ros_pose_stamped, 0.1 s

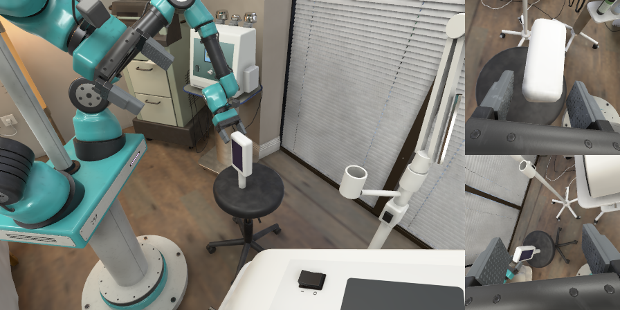R 448 -188 1226, 75 7 -66, -26 -88 -39, 94. L 524 260 814, 51 -57 -64, -75 -67 0, 70. Camera 644 -579 1393, -12 77 -62, 99 13 -4
right_pose: {position: {x: 0.4482, y: -0.1877, z: 1.2259}, orientation: {x: -0.887, y: 0.206, z: -0.392, w: 0.130}}
right_gripper: {position: 0.0940}
left_pose: {position: {x: 0.5238, y: 0.2604, z: 0.8140}, orientation: {x: 0.826, y: -0.371, z: 0.388, w: 0.172}}
left_gripper: {position: 0.0695}

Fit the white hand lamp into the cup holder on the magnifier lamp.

left_pose: {position: {x: 0.5332, y: 0.2506, z: 0.8031}, orientation: {x: 0.827, y: -0.369, z: 0.389, w: 0.171}}
left_gripper: {position: 0.0318}
